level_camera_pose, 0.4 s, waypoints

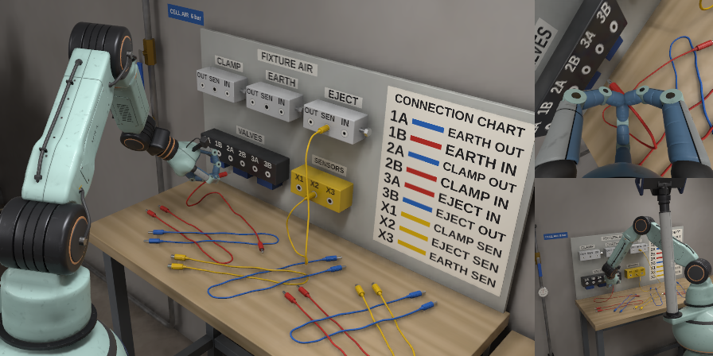R -130 748 1456, 72 63 28, -38 71 -59, 1, tips 0 -7 131, 7 3 132, -10 4 132. Base. Camera 880, 0 46 89, 100 0 0
R468687614572563528462571441001t500500500i500500500m500500500 B500500500

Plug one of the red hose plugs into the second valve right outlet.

R475687624570563534467570437000t500503498i491495493m509497494
